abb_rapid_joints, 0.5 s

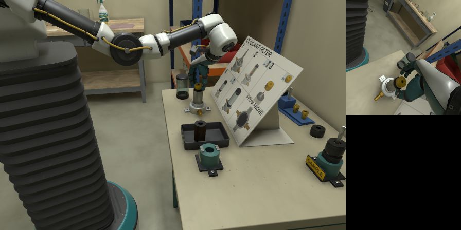R joints 50 10 54 45 -108 -90, 562 -226 119, 0 0 -100, -7 100 0, 44, tips 15 17 125, 24 76 126, 6 76 125, -10 41 66, -22 40 59. Torso joints 461. Base. Camera 110 -951 491, 36 78 -52, 90 -43 -2
MoveAbsJ [50.2,10.4,53.9,45.3,-107.7,-89.6], vmax, fine, tool0;
g_MoveTo 44.2;
Set_thumb [15.1,17.0,124.5];
Set_index [23.9,76.4,125.8];
Set_middle [6.1,76.1,125.5];
Set_ring [-9.6,40.6,65.8];
Set_little [-21.6,39.5,59.3];
Set_torso [460.7];
Set_base [0.0,0.0,0.0];

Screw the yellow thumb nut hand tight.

MoveAbsJ [48.9,10.7,56.3,45.9,-107.0,-86.5], vmax, fine, tool0;
g_MoveTo 18.5;
Set_thumb [15.1,29.0,124.5];
Set_index [23.9,61.2,125.8];
Set_middle [6.1,63.2,125.5];
Set_ring [-9.5,40.6,66.0];
Set_little [-21.4,39.9,58.6];
